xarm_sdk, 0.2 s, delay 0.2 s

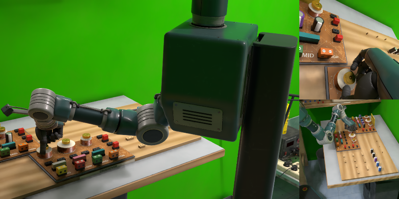R 561 -137 41, 0 0 -100, 41 -91 0, 21, tips 17 22 107, 17 72 107, 6 44 74, -10 40 66, -22 39 60. Base. Camera -150 931 705, 31 -88 -36, -94 -35 4
arm.set_servo_cartesian([560.9, -136.9, 41.0, 180.0, -0.2, 24.2])
arm.set_gripper_position(188)
arm.move_thumb(16.6, 21.7, 106.8)
arm.move_index(16.9, 72.3, 107.2)
arm.move_middle(5.9, 43.6, 74.3)
arm.move_ring(-9.9, 40.3, 66.2)
arm.move_little(-21.7, 38.8, 59.9)
base.move(0.0, 0.0, 0.0)

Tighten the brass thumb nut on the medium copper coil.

arm.set_servo_cartesian([559.6, -136.8, 41.5, 180.1, -0.2, 25.1])
arm.set_gripper_position(123)
arm.move_thumb(16.7, 26.6, 106.7)
arm.move_index(17.4, 65.5, 108.2)
arm.move_middle(5.9, 43.6, 74.6)
arm.move_ring(-9.9, 40.3, 66.7)
arm.move_little(-21.5, 38.9, 60.1)
base.move(-0.1, 0.0, 0.0)
